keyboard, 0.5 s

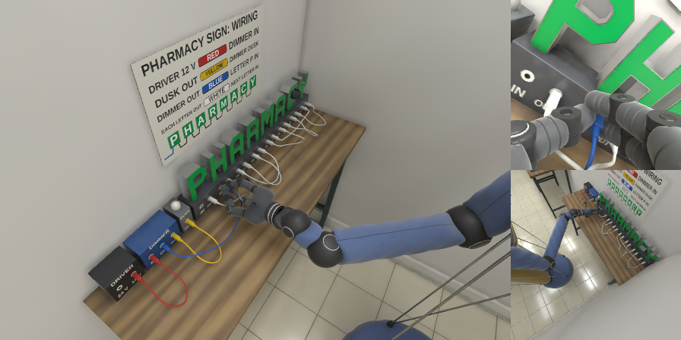R -79 702 583, -73 25 64, 43 -56 71, 0, tips 0 -11 176, 15 -1 175, -15 13 179. Base. Camera 1608, 1 72 69, 100 -1 0

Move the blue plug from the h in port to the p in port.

> a26 r5 s38
